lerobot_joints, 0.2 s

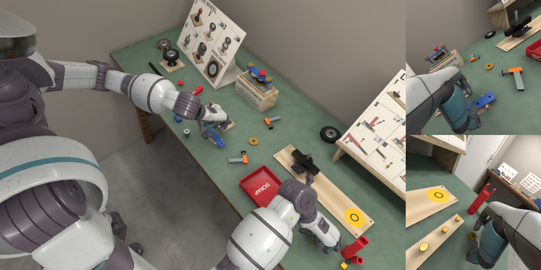R joints 25 31 -5 102 -5 -103 72, 625 -499 870, 0 -1 -100, 30 -96 1, 13, tips 24 35 133, 26 82 135, 9 54 93. L joints 51 35 -63 117 16 -87 67, 597 43 887, 0 0 -100, -100 -2 0, 16, tips 24 -32 133, 25 -84 135, 9 -54 93. Torso joints 545. Base. Camera 152 -546 1855, 33 50 -80, 84 -55 0
{"right_j1.pos": 25.3, "right_j2.pos": 31.1, "right_j3.pos": -5.0, "right_j4.pos": 102.2, "right_j5.pos": -4.5, "right_j6.pos": -102.9, "right_j7.pos": 72.4, "right_grip.pos": 11, "right_thumb_x.pos": 24.1, "right_thumb_y.pos": 34.7, "right_thumb_z.pos": 133.0, "right_index_x.pos": 25.6, "right_index_y.pos": 82.2, "right_index_z.pos": 135.4, "right_middle_x.pos": 8.9, "right_middle_y.pos": 53.9, "right_middle_z.pos": 92.5, "left_j1.pos": 51.0, "left_j2.pos": 34.8, "left_j3.pos": -62.9, "left_j4.pos": 117.2, "left_j5.pos": 16.5, "left_j6.pos": -86.9, "left_j7.pos": 67.1, "left_grip.pos": 14, "left_thumb_x.pos": 24.3, "left_thumb_y.pos": -32.5, "left_thumb_z.pos": 133.1, "left_index_x.pos": 25.4, "left_index_y.pos": -84.4, "left_index_z.pos": 135.3, "left_middle_x.pos": 8.7, "left_middle_y.pos": -54.0, "left_middle_z.pos": 92.7, "t1.pos": 544.6, "forward.pos": 0.0, "left.pos": 0.0, "turn_left.pos": 0.0}

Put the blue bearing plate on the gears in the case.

{"right_j1.pos": 25.3, "right_j2.pos": 31.0, "right_j3.pos": -5.0, "right_j4.pos": 102.1, "right_j5.pos": -4.5, "right_j6.pos": -102.9, "right_j7.pos": 72.4, "right_grip.pos": 11, "right_thumb_x.pos": 24.1, "right_thumb_y.pos": 34.7, "right_thumb_z.pos": 133.0, "right_index_x.pos": 25.6, "right_index_y.pos": 82.2, "right_index_z.pos": 135.4, "right_middle_x.pos": 8.9, "right_middle_y.pos": 53.9, "right_middle_z.pos": 92.5, "left_j1.pos": 51.0, "left_j2.pos": 34.6, "left_j3.pos": -63.0, "left_j4.pos": 117.1, "left_j5.pos": 16.4, "left_j6.pos": -86.9, "left_j7.pos": 67.1, "left_grip.pos": 14, "left_thumb_x.pos": 24.3, "left_thumb_y.pos": -32.5, "left_thumb_z.pos": 133.1, "left_index_x.pos": 25.4, "left_index_y.pos": -84.4, "left_index_z.pos": 135.3, "left_middle_x.pos": 8.7, "left_middle_y.pos": -54.0, "left_middle_z.pos": 92.7, "t1.pos": 544.5, "forward.pos": 0.0, "left.pos": 0.0, "turn_left.pos": 0.0}
